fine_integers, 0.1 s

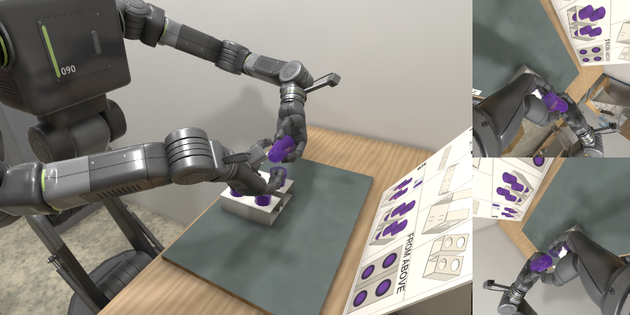R 559 49 1022, 0 100 0, 34 0 -94, 56, tips 15 11 124, 23 82 125, 6 82 125, -10 41 64, -22 40 58. L 557 114 1020, 3 -100 1, -34 0 94, 32, tips 15 -22 124, 24 -69 126, 6 -69 125, -10 -42 57, -22 -41 51. Base. Camera 789 -456 1359, -46 73 -52, 85 52 -3
55863,4877,102181,-15569,-2767,-2686,5570,1513,1145,12441,2343,8219,12508,610,8211,12539,-982,4114,6446,-2162,3958,5800,55683,11419,102026,15508,-2465,2975,3181,1532,-2194,12420,2415,-6895,12551,588,-6856,12521,-1029,-4162,5675,-2174,-4142,5110,0,0,0

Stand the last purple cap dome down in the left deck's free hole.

55753,-9,102164,-15556,-2774,-2680,5621,1523,1081,12437,2339,8228,12505,606,8219,12535,-982,4117,6526,-2144,3962,5822,55129,11909,102184,16383,-2935,2846,1688,1728,-4592,11820,2244,-5676,12247,609,-5633,12099,-1015,-4247,5588,-2117,-4103,5174,1,7,4
